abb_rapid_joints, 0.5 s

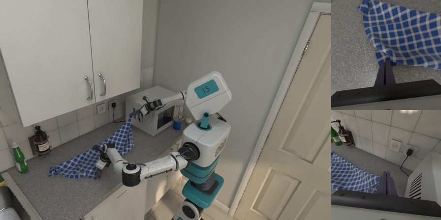R joints 118 13 -116 84 -112 42 69, 678 32 232, 76 29 -58, 36 -93 0, 2. L joints 103 72 -114 96 -104 64 52, 525 474 23, 33 14 -93, 41 -91 0, 2. Torso joints 395. Camera -302 992 1031, 50 -73 -47, -79 -60 10
T_ROB_R: MoveAbsJ [117.8,12.8,-115.6,83.9,-111.7,42.0,68.9], vmax, fine, tool0;
T_ROB_R: g_MoveTo 1.8;
T_ROB_L: MoveAbsJ [102.5,72.3,-113.5,95.9,-104.1,64.3,51.9], vmax, fine, tool0;
T_ROB_L: g_MoveTo 2.2;
Set_torso [395.2];

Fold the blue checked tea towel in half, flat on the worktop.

T_ROB_R: MoveAbsJ [128.9,13.5,-109.2,87.8,-94.6,55.9,63.9], vmax, fine, tool0;
T_ROB_R: g_MoveTo 3.3;
T_ROB_L: MoveAbsJ [113.4,82.6,-103.9,106.3,-106.2,75.3,45.3], vmax, fine, tool0;
T_ROB_L: g_MoveTo 1.5;
